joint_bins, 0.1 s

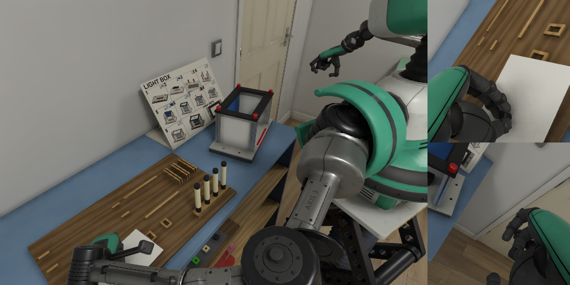R joints 95 84 -81 122 84 -64 20, 442 -277 1141, 0 0 -100, 94 35 0, 30, tips 16 16 107, 16 78 108, 7 43 74, -10 40 66, -21 39 60. L joints 107 124 -117 77 121 -56 -71, 188 688 932, 0 0 -100, -99 17 0, 4, tips 16 -36 124, 24 -55 125, 7 -55 126, -10 -43 56, -22 -42 51. Torso joints 348. Base. Camera -204 629 1554, 69 -39 -60, -50 -87 -1

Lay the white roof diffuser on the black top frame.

128 128 128 128 128 128 128 80 128 128 128 128 128 128 128 128 128 128 128 128 128 128 128 127 126 129 128 128 127 130 0 128 128 128 128 128 128 128 128 128 128 128 128 128 128 128 128 128 128 128
